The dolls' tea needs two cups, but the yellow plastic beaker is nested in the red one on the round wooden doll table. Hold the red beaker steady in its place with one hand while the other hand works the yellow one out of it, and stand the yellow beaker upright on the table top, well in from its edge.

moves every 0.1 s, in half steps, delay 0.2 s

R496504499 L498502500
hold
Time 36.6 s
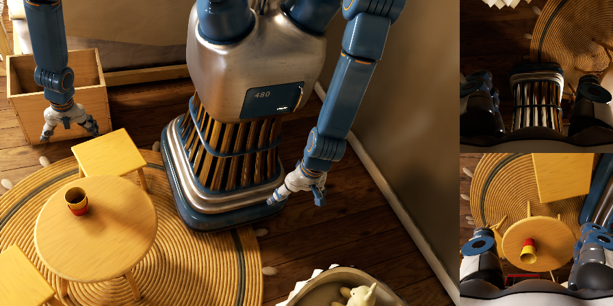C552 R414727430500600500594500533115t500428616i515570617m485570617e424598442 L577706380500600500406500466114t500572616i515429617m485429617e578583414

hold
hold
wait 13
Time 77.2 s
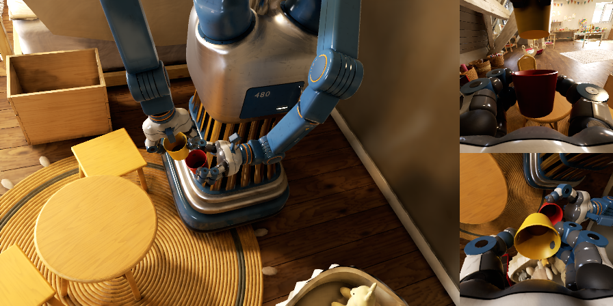C552 R489680390526596509591472532045t500464616i515532617m484532617e453561416 L510705397406497466466500594047t500534615i515462618m485467617e579632415

R421550474498500509500
R423558475496500509500
R428564476495500507500i497486495
R432568478497500507500
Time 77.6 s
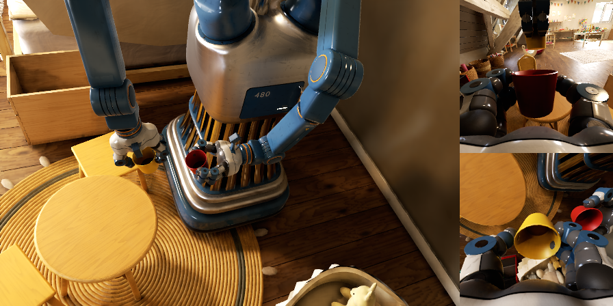C552 R471691384521597508592478533045t500464616i515532617m484532617e447571415 L510705397406497466466500594047t500534615i515462618m485467617e579632415

R436572479498500509500
R441576480496500509500
R445580481496500509500
R448582484498500509500
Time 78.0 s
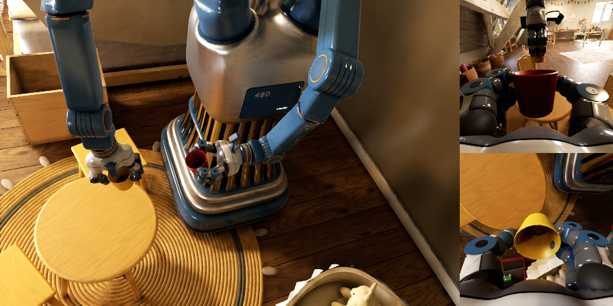C552 R457706380516599506593483533045t500464616i515532617m484532617e443586412 L510705397406497466466500594047t500534615i515462618m485467617e579632415

R452584484498500509500
R456588485496500509500
R460590486495500507500 Lt500485495i501517495m500512497
R465592487495500507500
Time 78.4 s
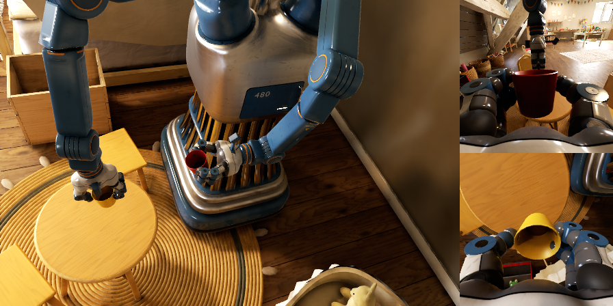C552 R447725376510599504594490534045t500464616i515532617m484532617e442603409 L510705397406497466466500594047t500534615i515462618m485467617e579632415

R471594490496500509500
R478592490496500509500
R484584491496500509500
R491572494498500509500
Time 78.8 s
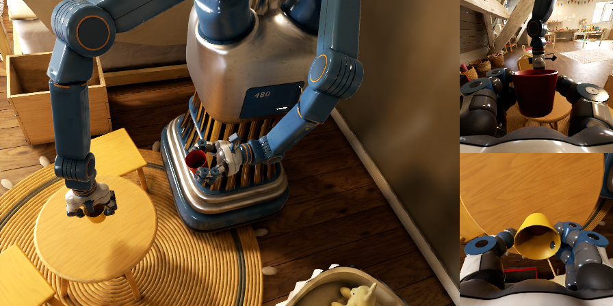C552 R440745375504600502594496534045t500464616i515532617m484532617e444624409 L510705397406497466466500594047t500534615i516462617m485467617e579632415

R495558495
R495546497
R497536496498500500500
R499528496
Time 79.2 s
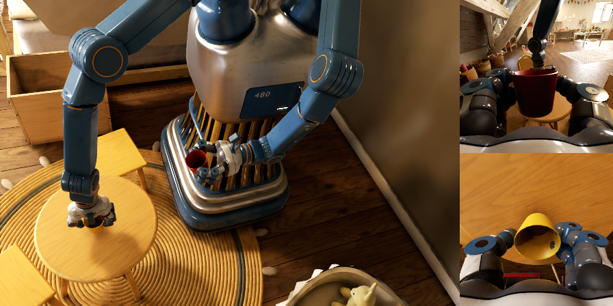C552 R439757374500600501594499534045t500464616i515532617m484532617e449637410 L510705397406497466466500594047t500534615i516462617m485467617e579632415

R497520496
R498516498
R498512498
hold
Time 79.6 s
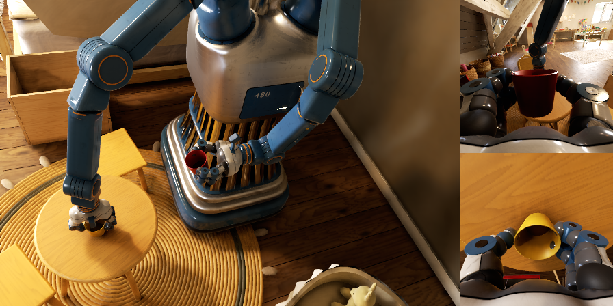C552 R439761374500600500594500533045t500465616i515532617m484532617e451642411 L510705397406497466466500594047t500534615i516462617m485467617e579632415

Li500518494
hold
R496506499
hold
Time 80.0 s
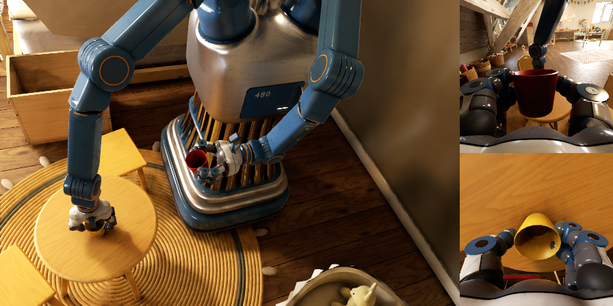C552 R439761374500600500594500533045t500465616i515532617m484532617e451642411 L510705397406496466466500594047t500534615i516462617m485467617e579632415

L498502500
hold
Rt500515495i498488496m504487495
Rt500506499i499495499m502494499
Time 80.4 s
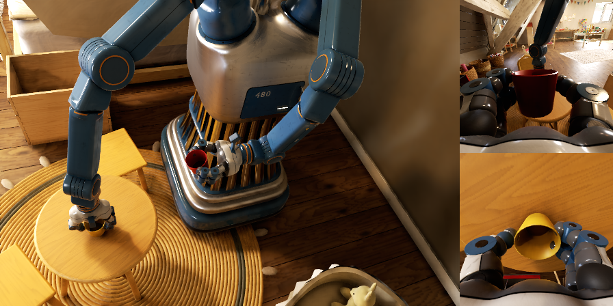C552 R439761374500600500594500533045t500464616i515532617m484532617e451643411 L510704397406496466466500594047t500534615i516462617m485467617e579632415

Rt500499500i499500500m500500501
Rt500499500i500501500m500501500
R497508495t500498500i500502500m500502500
Rt500498500i500502500
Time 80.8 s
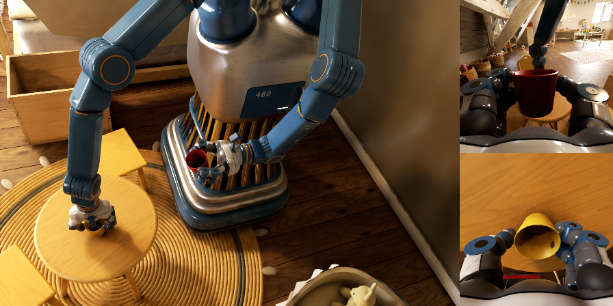C552 R439761374500600500594500533048t500462616i515533617m484533617e451643411 L510704397406497466466500594047t500534615i516462617m485467617e579632415

Rt500496500i499504500m500505500
Rt500490499i500510500m501511500
Rt500489500i500513500m501514500
Rm501511500
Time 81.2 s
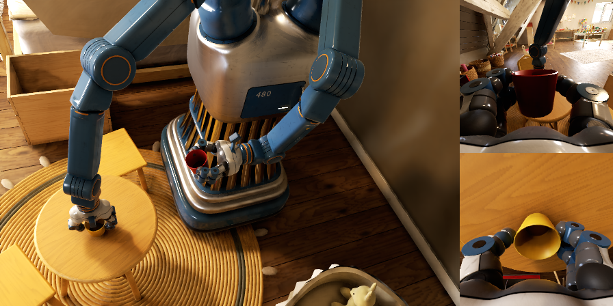C552 R439762374501600501594499533056t500459616i515537617m484537617e451643411 L509705397406497466466500594047t500534615i516462617m485467617e579632415

Rt500495500
Ri500504500
hold
R500494498
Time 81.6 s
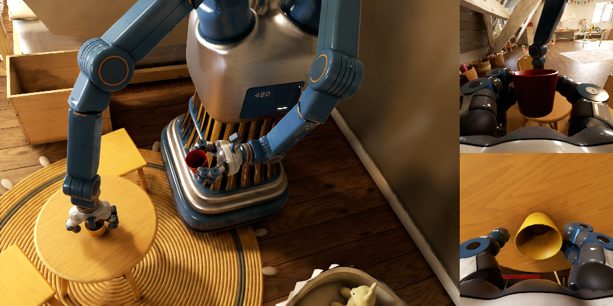C552 R439761374500600500594500533074t500450616i515547617m485547617e451642411 L510705397406497466466500594047t500534615i516462617m485467617e579632415

R500482498
R500460498
R502438500
R507420503501500496500
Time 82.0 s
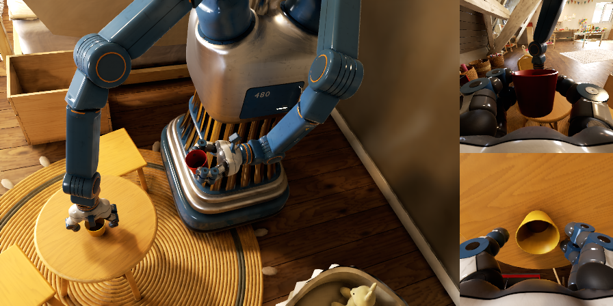C552 R439756374500600500594500534075t500450616i515548617m485548617e449635409 L510705397406497466466500594047t500534615i516462617m485467617e579632415

R513412503503498493500
R522408506504498491500
R531410510504500489500
R537412513504502489500
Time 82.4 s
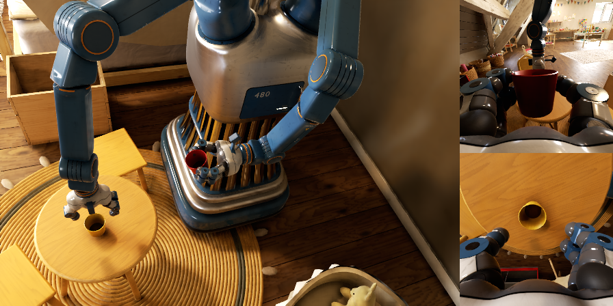C552 R443736375504600501594496534076t500450616i515548617m485548617e444613407 L510705397406496466466500594047t500534615i516462617m485467617e579632415

R544416513504500489500
R550420514504498489500
R557424517506500489500
R563430519506500489500
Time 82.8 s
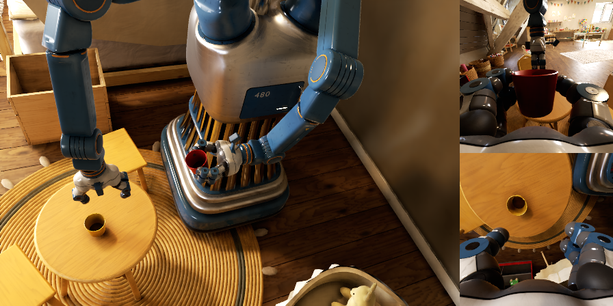C552 R453716378511599503593489534076t500450616i515548617m485548617e443594409 L510705397406496466466500594047t500534615i516462617m485467617e579632415

R566434523504500489500
R570440524504500489500
R576444523504500489500
R579452524504500491500
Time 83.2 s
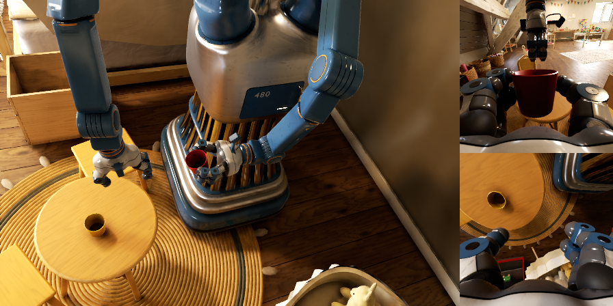C552 R468701383518598506592481533076t500450616i515548617m485548617e446579411 L510704397406496466466500594047t500534615i516462617m485467617e579632415

R581458528504500491500
R584468529504500489500
R583476527504500489500 Li499518494m499512497
R575490525504500489500
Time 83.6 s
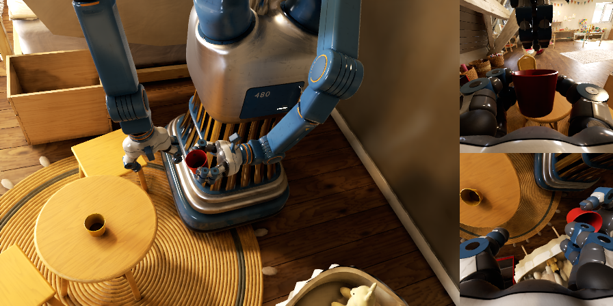C552 R487691389525596509591474532076t500450616i515548617m485548617e452569410 L510704397406496466466500594047t500534615i516462617m485467617e579632415

R564502521504500489500
R551514518
R539526512
R526534509
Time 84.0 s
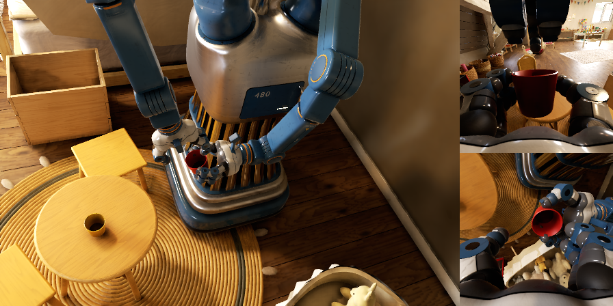C552 R502690394531594511589467532076t500450616i515548617m485548617e457569406 L510705397406497466466500594047t500534615i515462617m484467617e579632415

R513538505
R507534503
R506528501
R504520501
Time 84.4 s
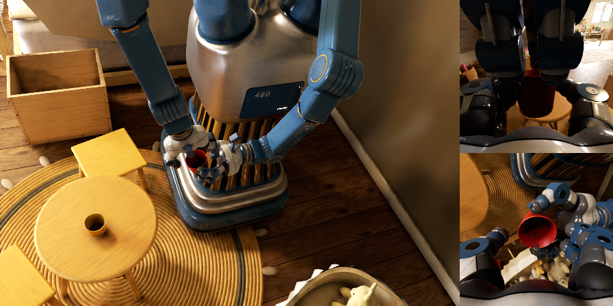C552 R506698396531594511589467532076t500450616i515548617m485548617e462575399 L510705397406497466466500594047t500534615i515462617m484467617e579632415

R500512500
hold
hold
R498504498t500502500i500498500m500498500
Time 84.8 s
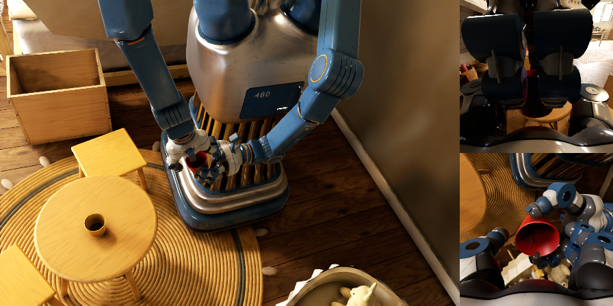C552 R507700396531594511589467532076t500450616i515548617m485548617e464577397 L510704397406497466466500594047t500534615i515462617m484467617e579632415

Rt500507500i500493500m500493500
Rt500512500i500488500m500488500
R498502500t500512500i500488500m500488500
Rt500512500i500488500m500488500
Rt500512500i500488500m500488500
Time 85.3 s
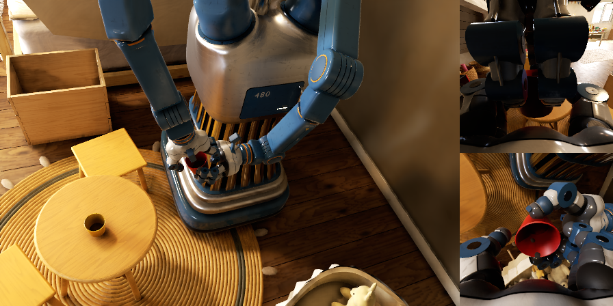C552 R507700396531594511589467532062t500457616i515542617m485541617e464577397 L510704397406497466466500594047t500534615i515462617m484467617e579632415

Rt500504499i500497499m500497499
Rt500509497i500494498m500494498
Rt500515493i500489496m500489495 Lt500489497i500514496m500509498
Rt500517493i500488496m500487495 Lt500496499i500505499m500503499
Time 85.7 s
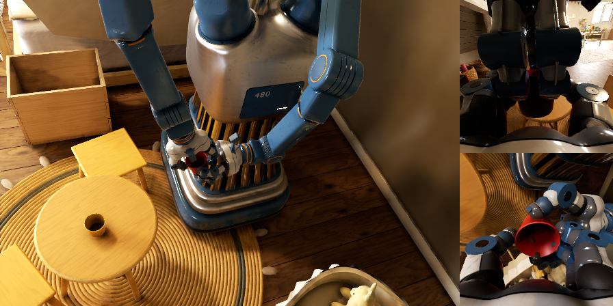C552 R507700396531594511589467532048t500464616i515534617m485534618e464577397 L510704397406496466466500594047t500534615i515462617m484467617e579632415

Rt500518493i500486495m500485495 Lt500501500i500499500m499500500
Lt500501500m500499500
Rm501485496 Lt500502500i499498500m500498500
Lt500502500i499498500m500498500
Lt500506500i499494500m500492500
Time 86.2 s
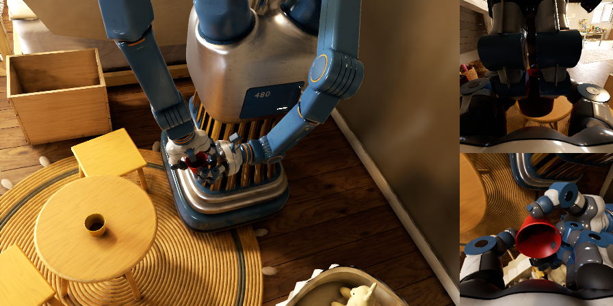C552 R507700396531594511589467532046t500466615i515534617m484534617e464577397 L510704397406497466466500594052t500537615i515460617m485465618e579632415

Lt500512501i500488500m500487500
R498502498 Lt500516501i500486500m500484500
Li500490500
Lt500508500i500496500
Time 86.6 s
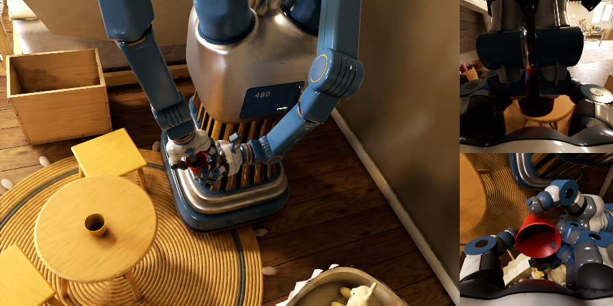C552 R507700396531594511589467532046t500466615i515534617m484534617e464577397 L510705397406497466466500594070t500546616i515452618m485456618e579632415

hold
R496502499 L502502500
R487500497 L518504506
R474500493 L533504513
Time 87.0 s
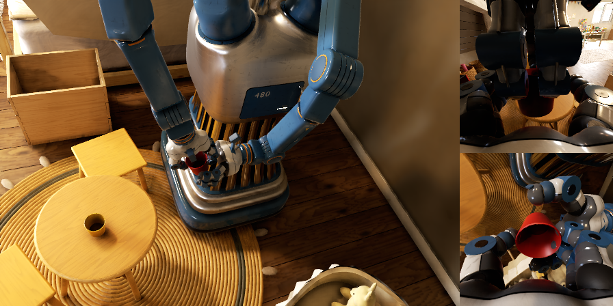C552 R507700396531594511589467532046t500466615i515534617m484534617e464577397 L511704397406497466466500594083t500554616i515447618m485448618e579632415

R457502491 L540504516
R441504490 L540504514
R422510490498500502500 L540504514
R410518490497500507500 L540502516
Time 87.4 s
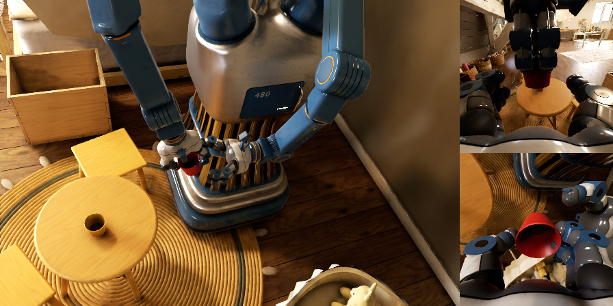C552 R498700394531594511589467532046t500466615i515534617m484534617e455578403 L519705401406497466466500594083t500554616i515447618m485448618e584631414

R404524492498500509500i499486496m502485495 L540504514
R400528492496500509500 L535504513
R398534493496500509500 L524504509
R401538494498500509500 L513502505e506500501
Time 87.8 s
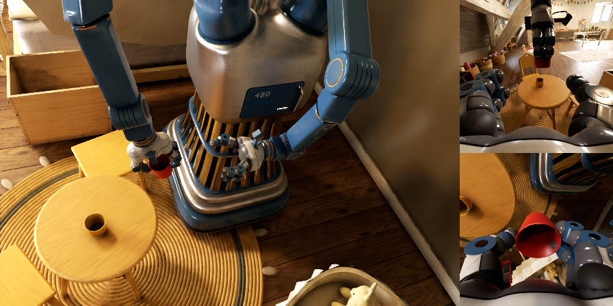C552 R478705393526596509591473532046t500466615i515534617m484534617e445582410 L528705404406497466466500594083t500554616i515447618m485448618e590631414

R403542494498500511500 L505502503
R403544494496500511500
R407550495496500509500
R409556495496500509500
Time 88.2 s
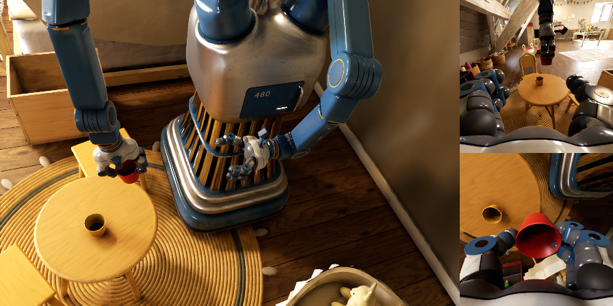C552 R456713392519598507592480533046t500466615i515534617m484534617e438590416 L530705405406497466466500594083t500554616i515447618m485448618e590631414

R413562494496500511500
R417566495496500511500
R423572496496500509500
R431580494496500509500
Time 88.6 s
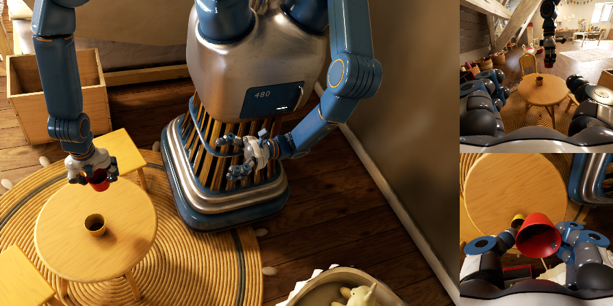C552 R437726391512599504593488533045t500466615i515534617m484534617e433604420 L530705405406497466466500594083t500554616i515447618m485448618e590631414

R443586494496500511500
R454586495496500511500
R469580496496498511500
R481570496496498509500i498486496
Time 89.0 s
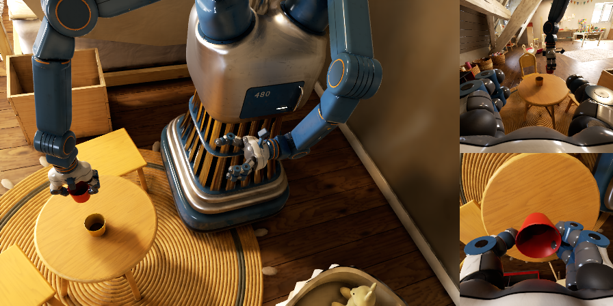C552 R425744390505600502594495533046t500466615i515534617m484534617e434623423 L530705405406497466466500594083t500554616i515447618m485448618e590631414

R491558496497500507500
R493548497
R495536497
R497528496
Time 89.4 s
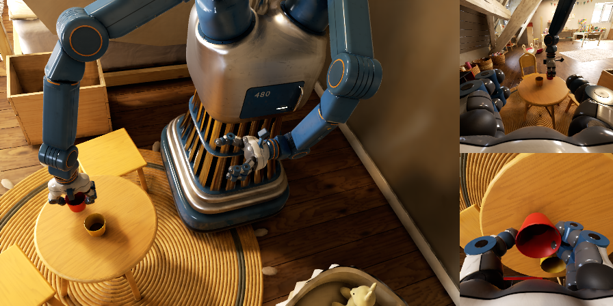C552 R422756390500600500594500534046t500466615i515534617m484534617e438636423 L530705405406497466466500594083t500554616i515447618m485448618e590631414

R497522496
R497518496
hold
R498508498
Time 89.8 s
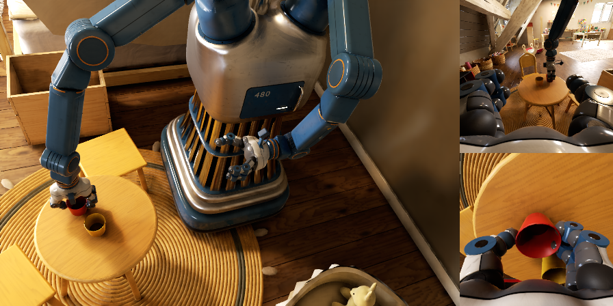C552 R422760390500600500594500534045t500466615i515534617m484534617e440641424 L530705405406497466466500594083t500554616i515447618m485448618e590631414

hold
hold
Rt500509498i499493498m501492498
Rt500501500i500499500m500499500
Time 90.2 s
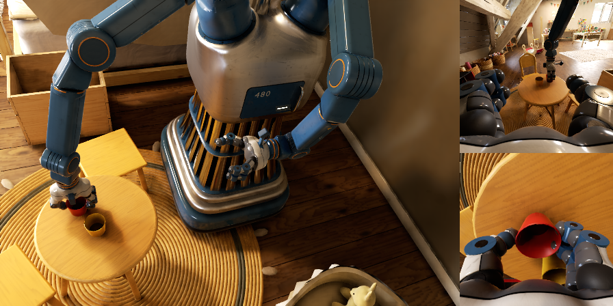C552 R422760390500600500594500534045t500466615i515534617m484533617e440641424 L530705405406496466466500594083t500554616i515447618m485448618e590631414

Rt500499500i500501500m500501500
Rt500499500i500502500m500502500
Rt500499500i500502500m500502500
Rt500498500i500503500m500503500
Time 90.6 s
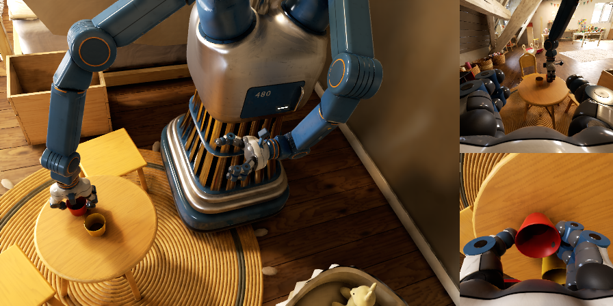C552 R422760390500600500594500534049t500463616i516535617m484535617e440642424 L530705405406496466466500594083t500554616i515447618m485448618e590631414

Rt500491500i500509500m501510500
Rt500485500i500514500m501514500
Rt500484500i500516500m501516500
L504500501
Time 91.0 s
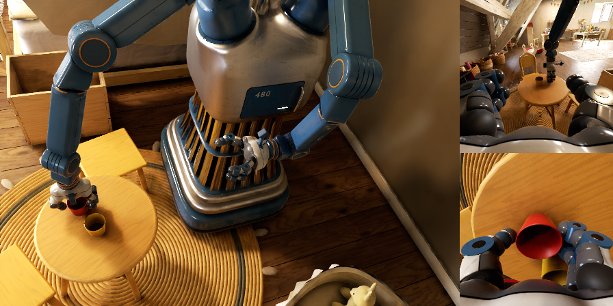C552 R422761390500600500594500534062t500457616i516542617m485542618e440642424 L530706404406497466466500594083t500554616i515447618m485448618e589631414

hold
hold
hold
hold
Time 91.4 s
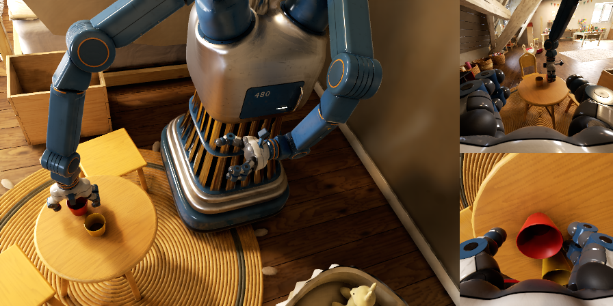C552 R422761390500600500594500534084t500446616i516553617m485553618e440641424 L530705405406497466466500594083t500554616i515447618m485448618e590631414

R497498496
R498482498
R496466499
R496456499
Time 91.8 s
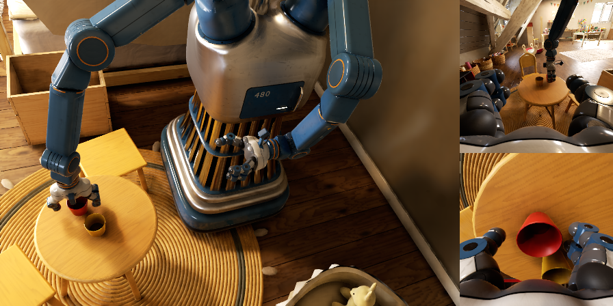C552 R422758390500600500594500534085t500445616i516553617m485553617e439638423 L530705405406497466466500594083t500554616i515447618m485448618e590631414

R498450498
R498448498
R498448498
R498448498
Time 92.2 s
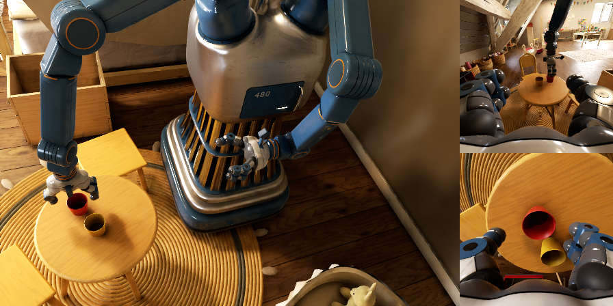C552 R422747390499600500594501534085t500445616i516553617m485553617e435625421 L530705405406497466466500594083t500554616i515447618m485448618e590631414

R498454498
R498466498
R498480498
hold
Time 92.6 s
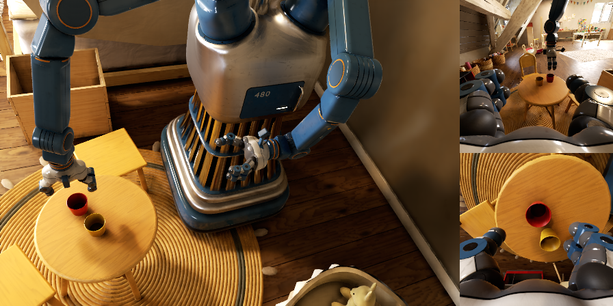C552 R422735390500600500594500534085t500445616i516553617m485553617e434613420 L530705405406497466466500594083t500554616i515447618m485448618e590631414

R496502499
hold
hold
R498504498
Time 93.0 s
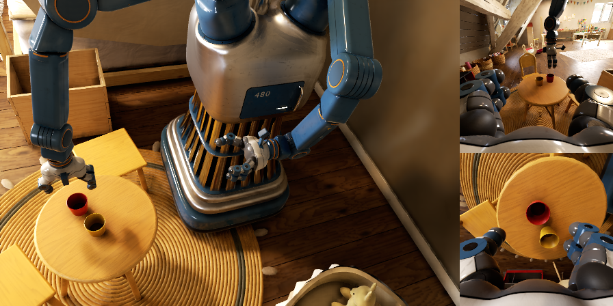C552 R422734390500600500594500534085t500445616i516553617m485553617e433612421 L530705405406497466466500594083t500554616i515447618m485448618e590631414

hold
R498506498
hold
hold
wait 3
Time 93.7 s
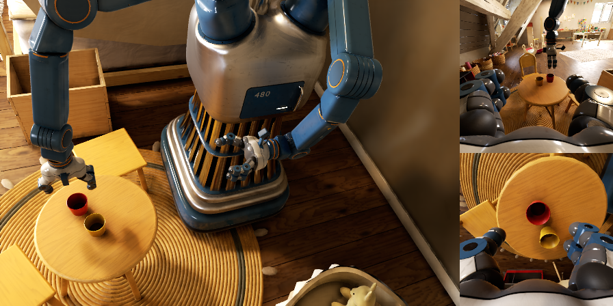C552 R422735390500600500594500534085t500445616i516553617m485553617e433612420 L530705405406497466466500594083t500554616i515447618m485448618e590631414

hold
hold
hold
hold
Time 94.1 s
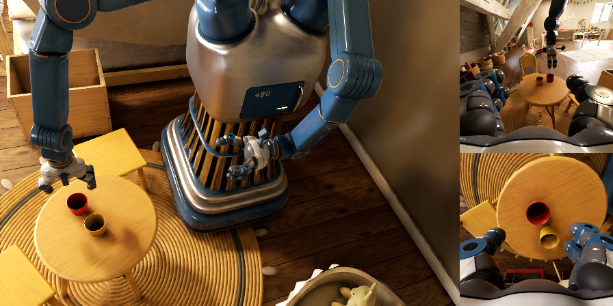C552 R422735390500600500594500534085t500445616i516553617m485553617e433612420 L530705405406497466466500594083t500554616i515447618m485448618e590631414

hold
